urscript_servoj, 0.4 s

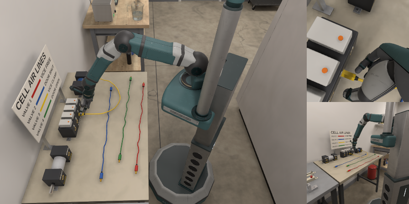R joints -26 68 79 19 100, 616 302 71, 1 66 -75, 35 -70 -62, 24, tips 15 20 125, 15 75 125, 6 43 74. Torso joints 853. Base. Camera -170 784 1107, 33 -57 -75, -86 -52 1
servoj([-0.4485, 1.1807, 1.3821, 0.3293, 1.7481])
rq_move(190)
set_thumb([0.015, 0.020, 0.125])
set_index([0.015, 0.075, 0.125])
set_middle([0.006, 0.043, 0.074])
set_torso([0.853])
set_base([0.000, 0.000, 0.0000])

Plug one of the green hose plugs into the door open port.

servoj([-0.4939, 0.9745, 1.7354, 0.0927, 1.5501])
rq_move(186)
set_thumb([0.016, 0.018, 0.124])
set_index([0.015, 0.075, 0.126])
set_base([0.000, 0.000, -0.0003])
